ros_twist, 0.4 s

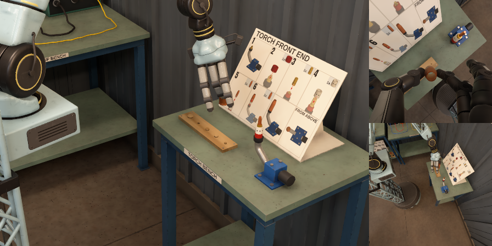R 650 -174 1057, 18 -29 -94, -80 -61 3, 23, tips 0 -24 175, 30 94 176, 0 22 177, -30 96 176. Base. Camera -516 -1256 1880, 59 63 -51, 74 -68 1

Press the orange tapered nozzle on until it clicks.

twist: {linear: {x: -0.032, y: -0.207, z: 0.063}, angular: {x: 0.01, y: 0.00, z: -0.06}}
gripper: {position: 0.008}
thumb: {thumb_x: 0.000, thumb_y: 0.000, thumb_z: 0.000}
index: {index_x: 0.000, index_y: 0.000, index_z: 0.000}
middle: {middle_x: 0.000, middle_y: 0.000, middle_z: 0.000}
ring: {ring_x: 0.000, ring_y: 0.000, ring_z: 0.000}
cmd_vel: {linear: {x: 0.000, y: 0.000}, angular: {z: 0.000}}
